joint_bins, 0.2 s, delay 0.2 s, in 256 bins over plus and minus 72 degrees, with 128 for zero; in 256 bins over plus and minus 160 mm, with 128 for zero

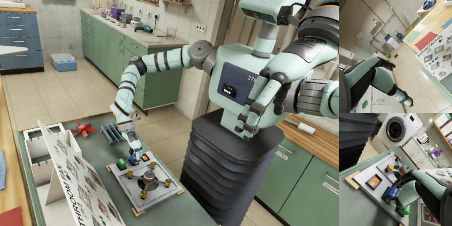R joints 45 59 -61 102 110 -57 -34, 405 -171 899, 0 0 -100, 8 100 0, 24, tips 12 20 104, 17 57 105, 4 58 104. L joints 106 74 -62 90 123 -109 75, 510 267 1368, 0 0 -100, -100 0 0, 81, tips 13 10 103, 18 -89 104, 3 -90 105. Torso joints 336. Base. Camera 797 367 1512, -62 -60 -51, -75 65 14

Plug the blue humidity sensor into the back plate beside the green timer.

128 130 128 130 127 128 131 91 128 126 128 128 130 128 128 129 128 128 128 128 128 128 128 128 255 128 128 128 128 128 128 128 128 128 128 128 128 128
